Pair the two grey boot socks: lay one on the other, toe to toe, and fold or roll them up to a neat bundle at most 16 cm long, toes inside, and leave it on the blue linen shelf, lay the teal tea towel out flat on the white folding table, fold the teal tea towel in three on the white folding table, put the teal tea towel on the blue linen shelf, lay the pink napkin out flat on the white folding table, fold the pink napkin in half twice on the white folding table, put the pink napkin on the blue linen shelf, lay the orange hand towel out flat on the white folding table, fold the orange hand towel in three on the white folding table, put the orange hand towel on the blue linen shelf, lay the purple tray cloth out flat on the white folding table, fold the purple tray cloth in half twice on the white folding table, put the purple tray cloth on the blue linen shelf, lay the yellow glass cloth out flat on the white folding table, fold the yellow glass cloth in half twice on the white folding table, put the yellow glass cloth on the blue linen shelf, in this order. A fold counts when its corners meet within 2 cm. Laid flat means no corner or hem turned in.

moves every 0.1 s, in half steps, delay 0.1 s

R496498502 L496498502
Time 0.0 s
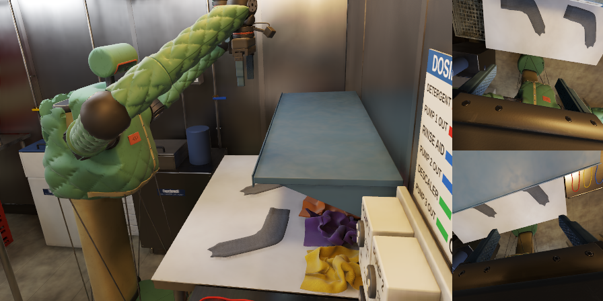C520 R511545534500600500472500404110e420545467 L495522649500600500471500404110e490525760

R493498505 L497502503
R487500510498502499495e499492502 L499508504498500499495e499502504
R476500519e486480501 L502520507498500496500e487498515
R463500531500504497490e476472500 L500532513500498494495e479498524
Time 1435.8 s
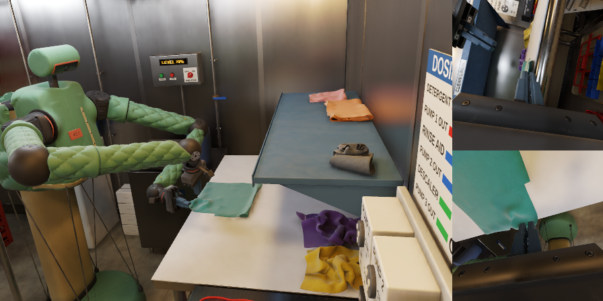C520 R460657578503593536455533417004e354581489 L447680594575500434500600500002e448639742

R500496500500502500500
hold
hold
R494496495503500497504 L496496502502496501500e500498487
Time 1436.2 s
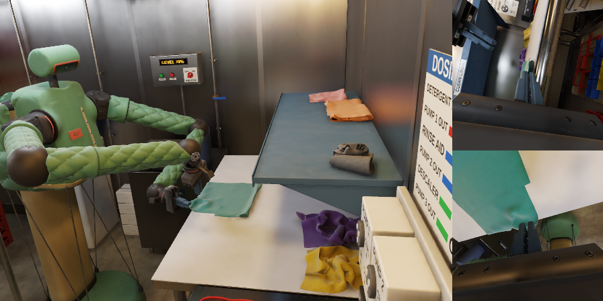C520 R461657577504593536454534418004e353582489 L447680594575500434500600500002e448639742

R490496484505500494507 L493496502504490501500
R485496469509498492500 L492494501507484501500
R481496460511498491506 L489496501509482502500
R478498455513498488500 L487494500510480503500
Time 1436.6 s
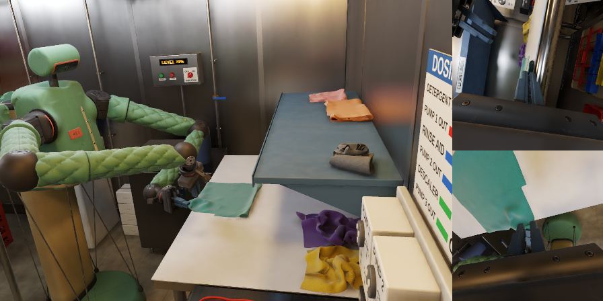C520 R458656572507591541456540419017e348583486 L446679594580503441499600504002e448640738

R472500453516498487504 L489492501512476505500e499514455
R474498454515498489500 L492492501512478505500
R475498458513496490505e453524481 L493494499515482505500
R479500463513496490500 L496494499516486506500
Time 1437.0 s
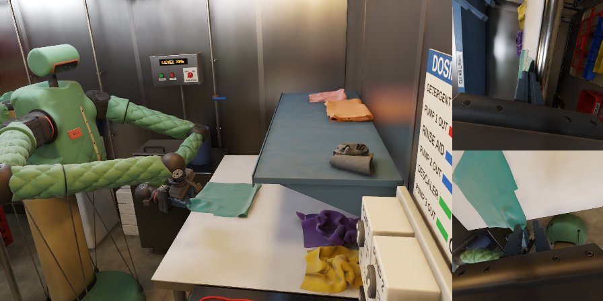C520 R453657561514585551462552424026e334589479 L444679594588510454495599513002e447643730

R477506465513498490505 L497492497516486509500
R476512466513498490500 L496494499518484510500
R476514466513496490504 L494492498521486510500
R476514466513496490500 L496492499524486512500
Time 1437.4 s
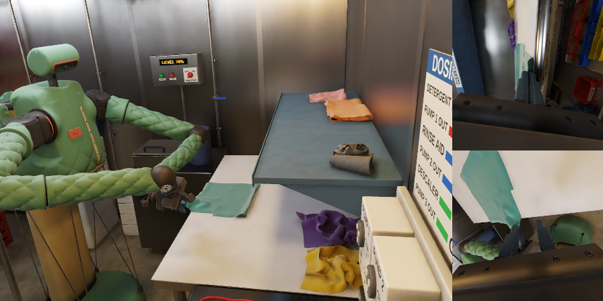C520 R449659553519578559468562429035e322594475 L443678593592521466487596524002e447643723

R477512472512496492505 L498492499522486514500
R478512476511496493500 L498492499520488514500
R482512482511496493504e486518498 L498494499520490514500
R486510486511498493500 L498494499520492514500
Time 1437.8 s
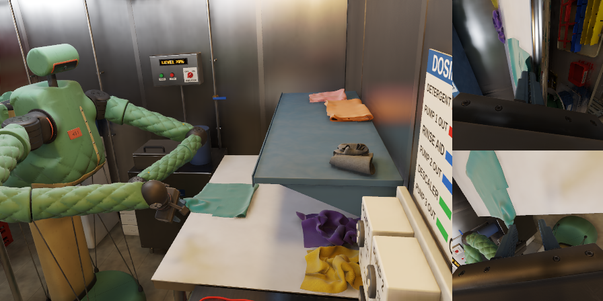C520 R444662546521571567474570434044e313599473 L443677592591535479474589538002e447643716

R486508488508498494504 L500494500518494513500
R486506488508498494500 L500496500518494516500
R485506490510498495505 L501494498520496517500e504490474
R484506491510496495500 L503494497521496515500
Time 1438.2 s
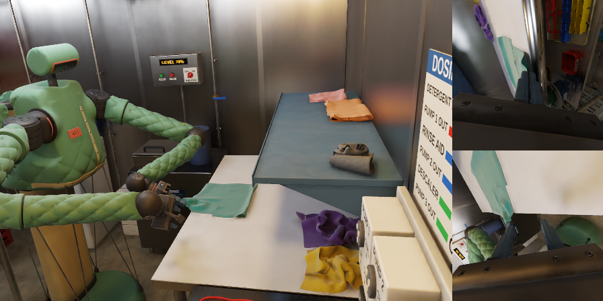C520 R441665543523565572478576439053e308601473 L443676591587547489463579548002e447642712

R484506494510496495503 L504494498521496515500
R487504494507498495500 L503496500518496516500
R487506494507498495503 L504496501517496514500
R487502494507498495500 L503496500515498513500
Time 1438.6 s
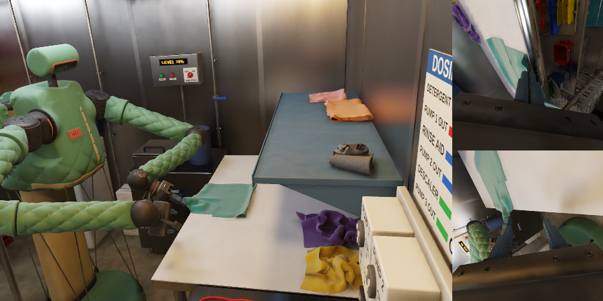C520 R438667541524560577482580443059e304604472 L444676590582558499453567558002e448639707

R488502495505498497500 L502496501513498509500
R491502498504498498500 L502496501509498505500
Re507524504 L502496501505500504500
R499498502 L500498503503500503500
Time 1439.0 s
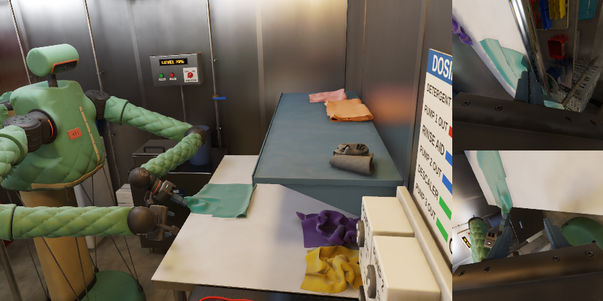C520 R436668540524556579485583446059e302606472 L445676590578562506449558563002e448639705

R497498503500500500504
hold
hold
R499498502500500500497
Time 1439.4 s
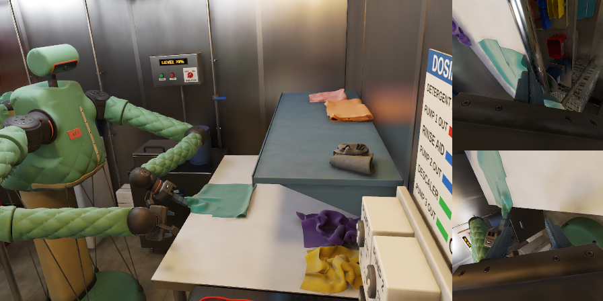C520 R436668540524556579485583446063e301608472 L445676590577563506448557563002e448638704

L499496502
hold
hold
hold
R501492508497500500500 L497498503498500499500
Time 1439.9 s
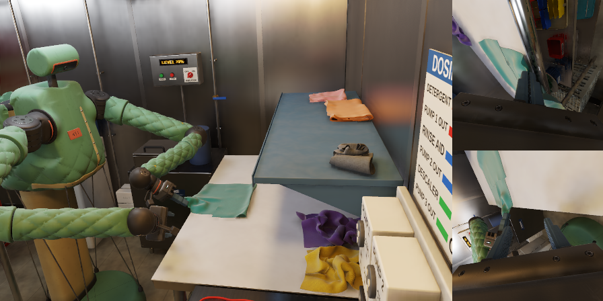C520 R436668539524556580485583447060e301608472 L445676590577563506448557563002e448638704

R504490514495502503492 L497498503495500496500
R509486521492502503500 L497498503491500495500
R512484526488502505485 L497500503488500492500
R515482531485504505500 L496500505485502487500
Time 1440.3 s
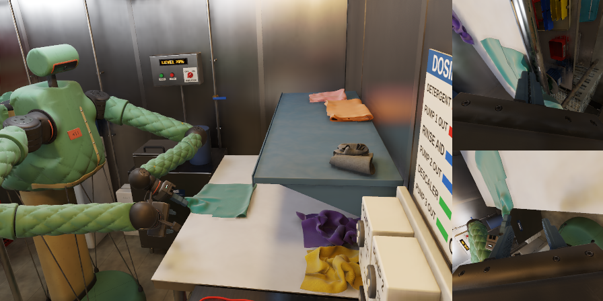C520 R438666542524560577482580443045e303607472 L445676590579561503450562561002e448639705

R515484534484504507492 L496502505483500486500
R517486538481504510500 L496502505482500484500
R517488541479504509494 L495502503482500484500
R515488541479504509500e558478510 L493502505482500484500
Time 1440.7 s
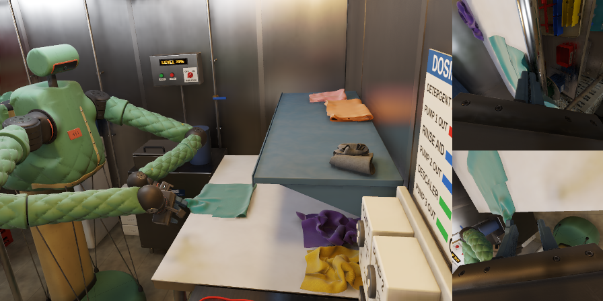C520 R442664550522571567476571434031e309604473 L444677591586552496458574552002e448641708

R510488540481504510495 L492502503483500486500e497506503
R510488540480504512500 L493502502483502486500
R510494540480504512495 L496500502485502487500
R509500542480504512500 L496504505486500488500
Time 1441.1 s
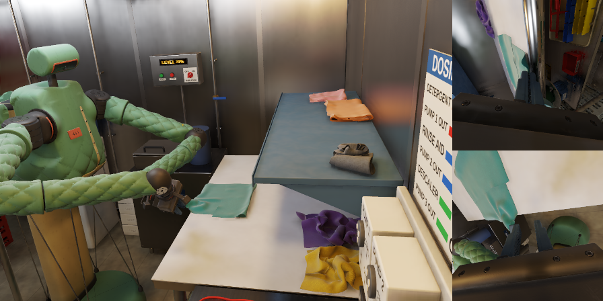C520 R445663558518581555469558425021e319597475 L443678591590542490466584543002e447642709

R511498543478502513496 L496500505486500488500
R513498543477502515500 L496502505483500489500
R515498544477502515496 L496502505483500489500
R512498544478502513500 L496502505486500488500
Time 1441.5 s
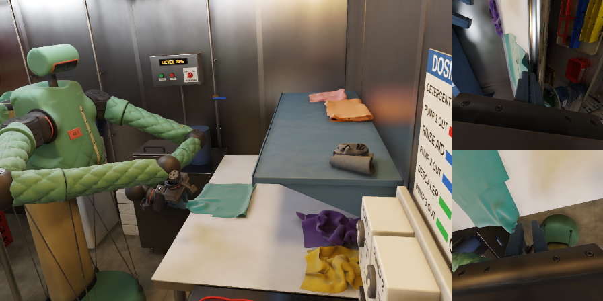C520 R448663567510591541462542417013e333593479 L443679591593533486473591533002e446644711

R509500542478502513497 L495500503486500488500
R506502542478500513500 L494500500486500488500
R506504542478500513500 L496500502486500488500
R506512542480502512500 L496502502486500488500
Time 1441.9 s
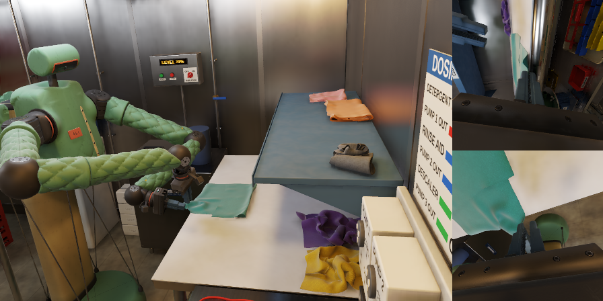C520 R450664575501596526458524412010e347588485 L442680591596523483481595523002e445647711

R506518542479502509500e573486544 L497504503486500488500e498506496
R501528543478500510500 L499502502485500487500
R497532540479500509497 L497500500485500487500
R498528533485502508500 L496500502488500492500
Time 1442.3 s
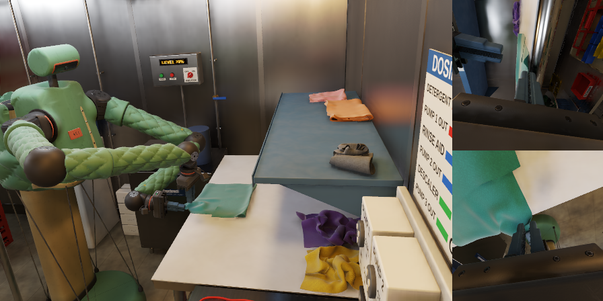C520 R451670584493599511456507410010e362584494 L442681591597512481490599513002e445648711

R498520524490502505500 L496498502492500494500
R497510516 L499498502495500496500
R498502506497500500500 L499498502
hold
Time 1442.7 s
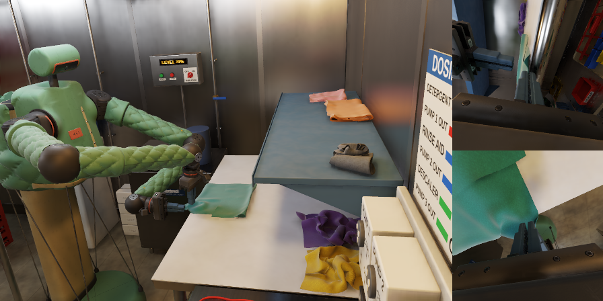C520 R451674588490599505455500411004e369585499 L442681591598508481494599508002e444650710

hold
hold
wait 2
R496496502 L499496502500498500500
R497498500498502499500 L496496499499496502500
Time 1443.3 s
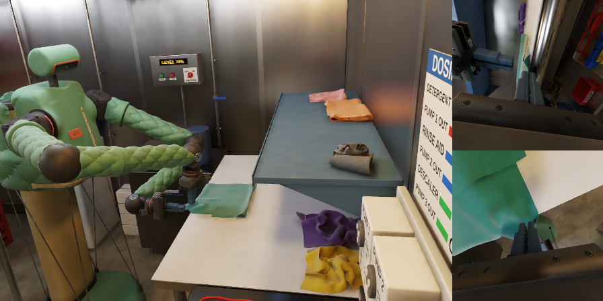C520 R451674588490599504455500411004e370585500 L442681591598508481494599508002e444650711

R497500500500504497500 L495496496499494502500
R496502499500504497500 L495496496499494502500
R494502498498504499500 L495496496497494503500
R496502499498504499500 L494498495496492502500
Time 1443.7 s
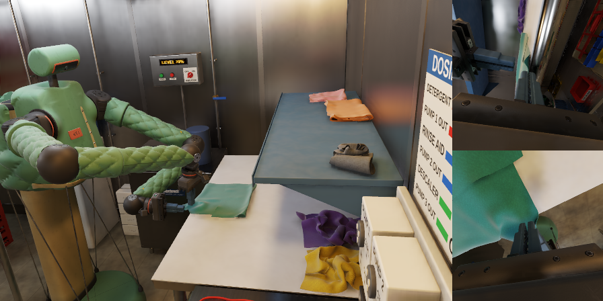C520 R450675587492600504453500412004e369585499 L441681590598509485492599507002e443651708

R497502500500504497500 L494498495497492500500e482530490
R497500497500504497500 L495498496499494502500e478538495
R497500497498504499500 L495498496499494502500e479536497
L497496497497496500500e481532497
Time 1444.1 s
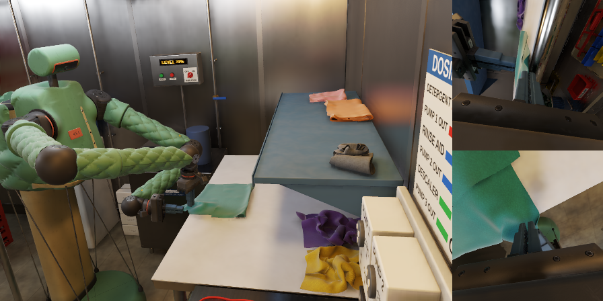C520 R450676587494600504450500413004e368585498 L440681589599511490490599505002e440656706

R497498500498502499500 L497496497e484526500
hold
hold
hold
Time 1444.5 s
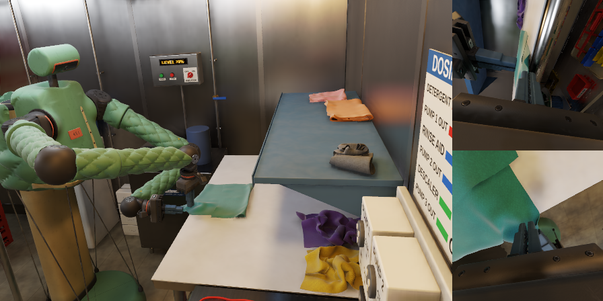C520 R450676586494600503449500414004e367585498 L440681588599511491490599504002e437661706

L499498502500498500500
hold
L497496503
L499496504
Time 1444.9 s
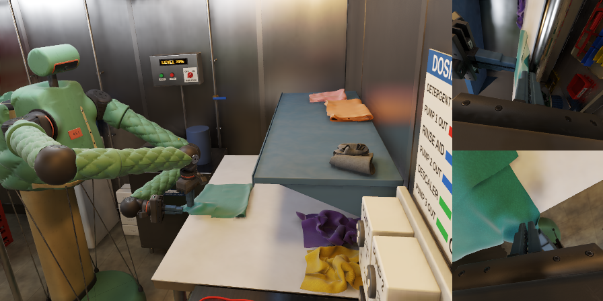C520 R450676586494600503449500414004e367585498 L440681588599511492490599505002e437661706

hold
hold
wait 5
R499500502500498500500
R498502499498496499500
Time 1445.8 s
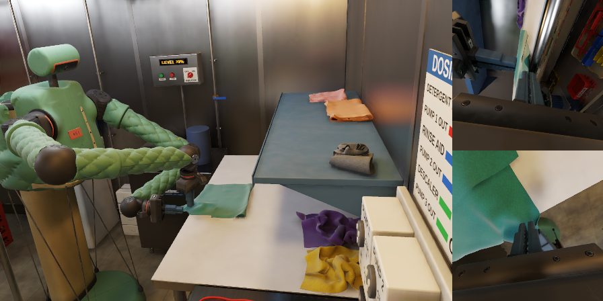C520 R450676586494600503450500414004e367585498 L440681588599511492490599505002e437661706

R498504496498494496500
R497504495497492495500
R495506493497494495500
R495506496498496496500
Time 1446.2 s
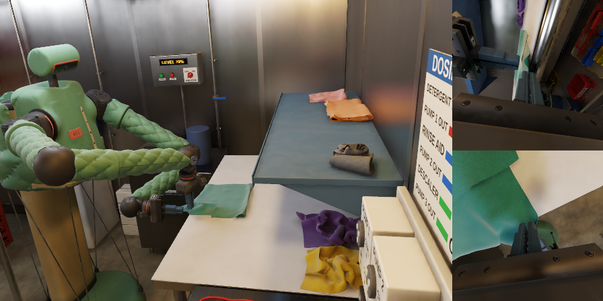C520 R449678585497600502454500411004e366585497 L440681588599511492490599505002e437661706

R498506499497498497500
R499506502497498497500
R499506504
R500506503
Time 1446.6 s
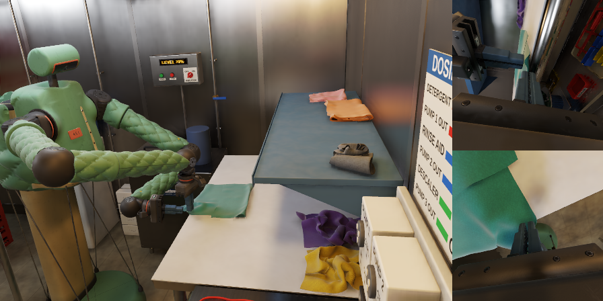C520 R449680584499600500455500410004e366586497 L440681588599511492490599505002e437661706

R500504503
R499502502498500499500
R497500503
hold
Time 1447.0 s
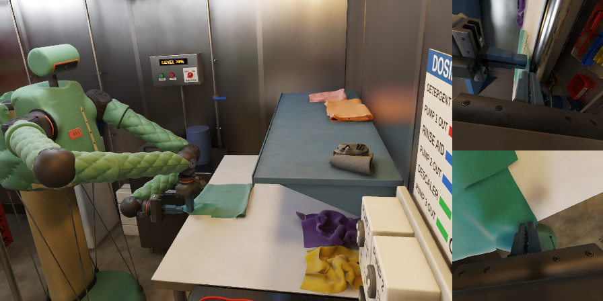C520 R449681584499600500455499410004e366587497 L440681588599511492490599505002e437661706

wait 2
R499498502
R499502502
R499504502
R499504504
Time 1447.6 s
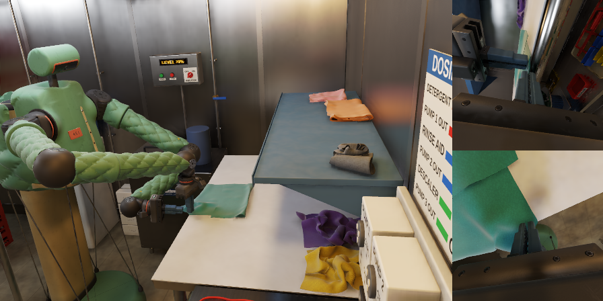C520 R449682584499600500455499410004e366587497 L440681588599511492490599505002e437661706

R499504504
hold
hold
hold
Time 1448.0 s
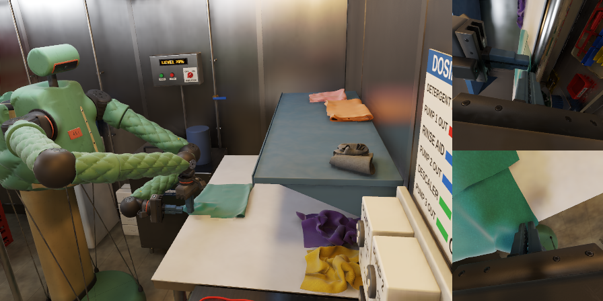C520 R449682584500600499455499410004e367587497 L440681588599511492490599505002e437661706

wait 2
L499494502e493512505
L502490501e489520509
L502488501498502499500e488520511
R499502502 L502486501498504499500e491518511
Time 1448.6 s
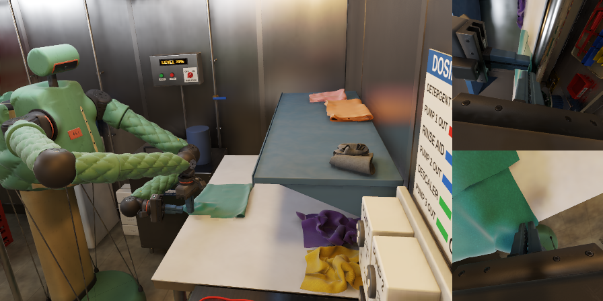C520 R449682584500600499455499410004e367587497 L440681588599511492489599505002e436663707

L501486498e489518509
L503486497498502499500e488518508
R499504502 L501488498498502499500e488518508
L503492500498502499500e488520511
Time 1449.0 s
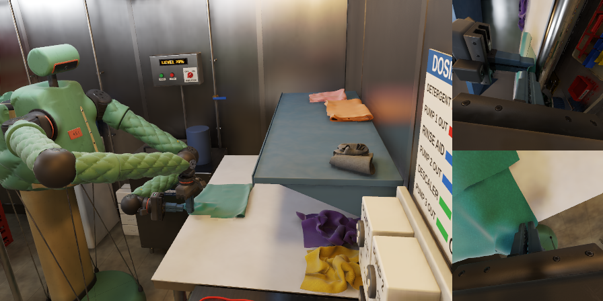C520 R449682584500600500455499410004e367587497 L441678587599510490490599504002e434667709

L504492498497504500500e488520511
L504492498e487520510
L504492498497504500500e485520508
R499502502 L504494498e488518508
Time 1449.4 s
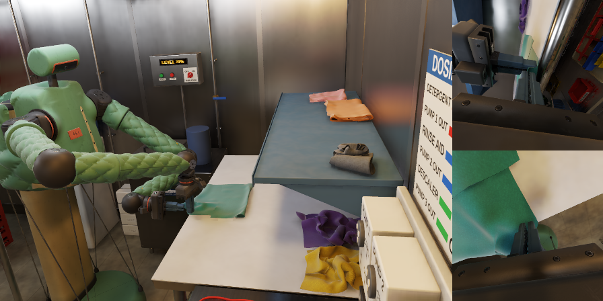C520 R449682584500600500456499410004e366588497 L442677586599511488490599503002e431671711

L504496498498504499500
L505494497498504499500
R497504503 L507494498497504500500
L505494497496504499500
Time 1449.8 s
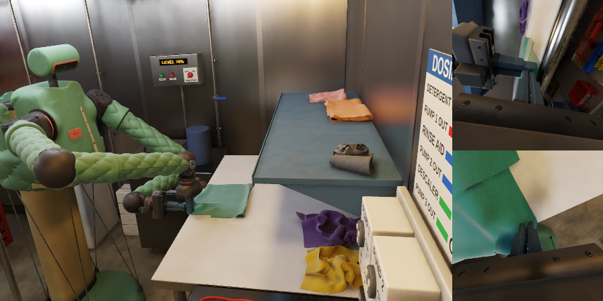C520 R450682584500600500456499410004e366588497 L443677586598511485490599503002e430673712

L505494497497504497500
L505494497
L505494497498502499500
hold
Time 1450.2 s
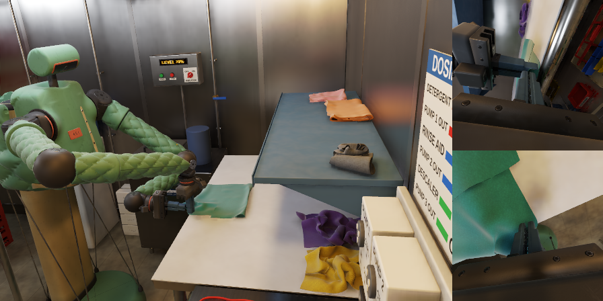C520 R450682584500600499456499410004e366588497 L444677585598511483490599502002e430673713

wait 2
L501494498
L499496502498500499500
L497498503498498499500
L496498505498496499500
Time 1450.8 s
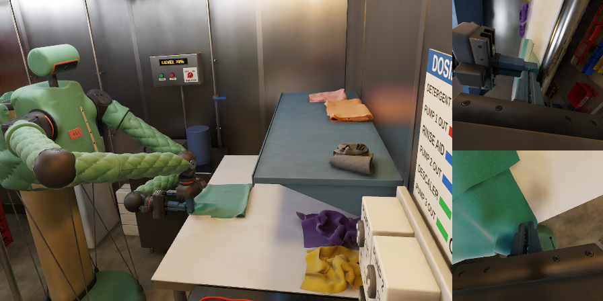C520 R450682584500600499456499410004e366587497 L444677585598511483489599502002e430673713

L492498506
L490498505500498500500
L490502505
L490504505
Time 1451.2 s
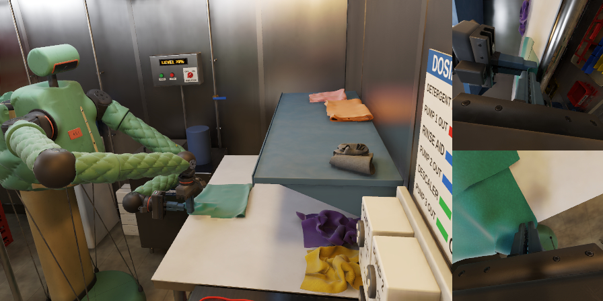C520 R449682584500600499456499410004e366587497 L442677586598511485490599501002e429674713

L490506505
L492506503
L493506505500502500500
L495506503500502500514
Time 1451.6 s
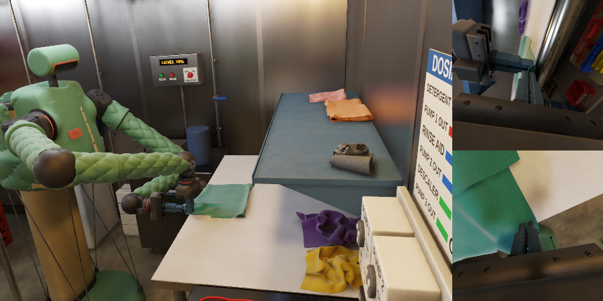C520 R449682584500600499455499410004e366588497 L441679586598511485490599501002e428675713

L496504505500502500507
L497502503498502499518
L499500502498502499500
L499500502500502500516
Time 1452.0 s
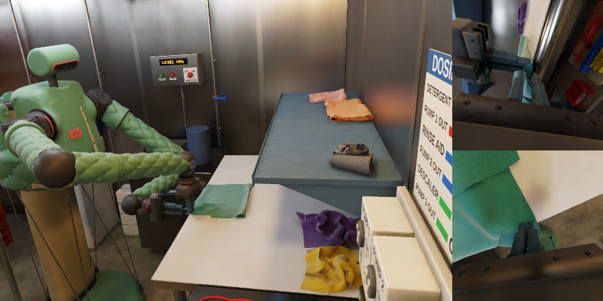C520 R449682584500600499455499410004e366588497 L440680587598510484490599501020e428676714

hold
L496500502500502500503
L490500502
L486502504500502500504
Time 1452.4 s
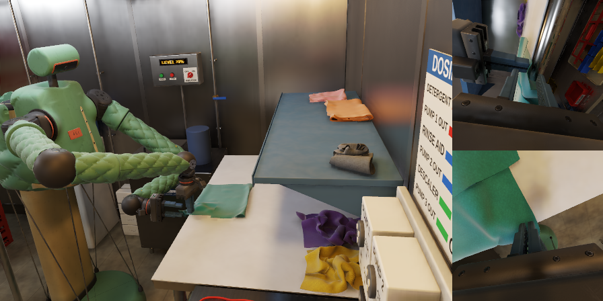C520 R449682584500600499455499410004e366588497 L440681587598510482490599502033e428676715

L480504504
L476506506500504500500
L474504509
L475504510e499502504
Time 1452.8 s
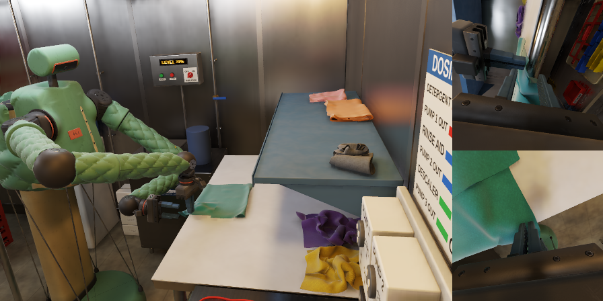C520 R449682584500600499455499410004e366588497 L435683587597510480490599502037e427677715

L481502507498502499500
L488500505498502499506
hold
L497498503
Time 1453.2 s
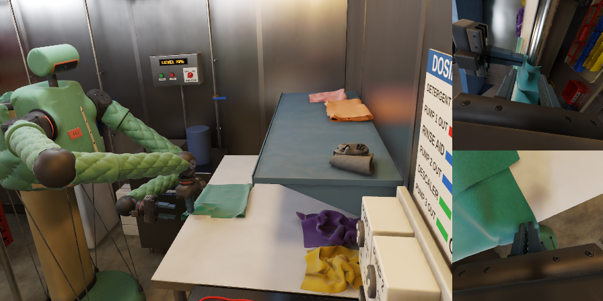C520 R449682584500600499455499410004e366588497 L432683589597510479490600502043e426678716

L499498502500500500497
hold
hold
hold
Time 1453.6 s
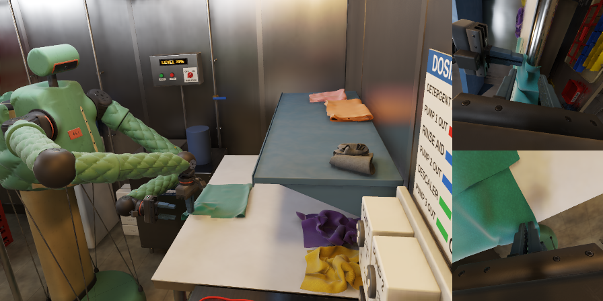C520 R449682584500600499455499410004e366588497 L432684589597510479490599502040e426678716

hold
hold
R499494502
R499490502503500500500
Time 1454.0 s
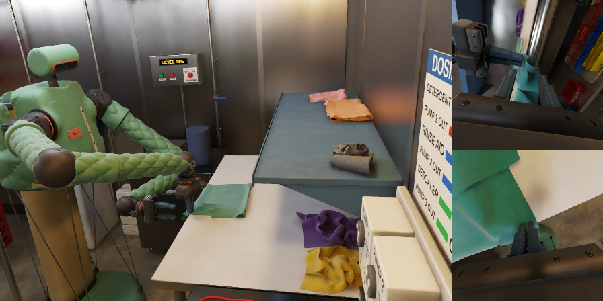C520 R449682584500600499455499410004e366588497 L432684589597510479490599502040e426678716

R497482500504502498500
R496474499505502497500
R497470497505500497500
R497470497507500498504
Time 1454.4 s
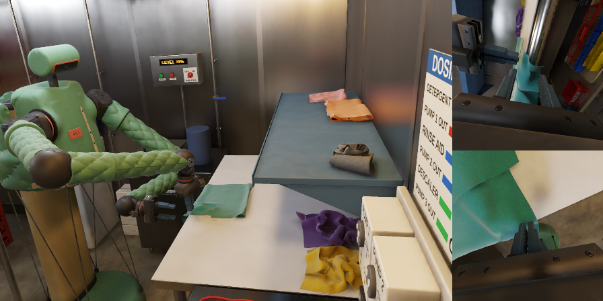C520 R449678583501600503455503411004e364587496 L432684588597510479490599502040e426678716

R495470493510502495500
R493470489515504492510
R489472482520506488500
R484474476526510485508
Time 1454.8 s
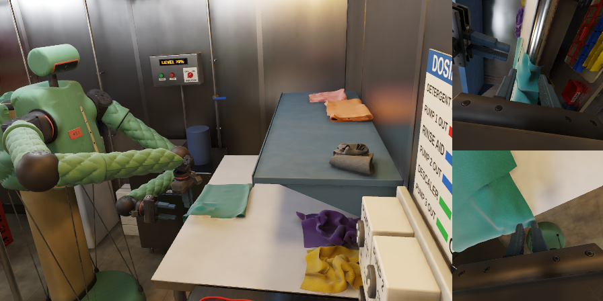C520 R448672581506599512453513413014e357587491 L432684589597510479490599502040e426678716

R481476473528512482500
R482478472530512481508e414524459
R484482473528510482500
R482488472526510485509
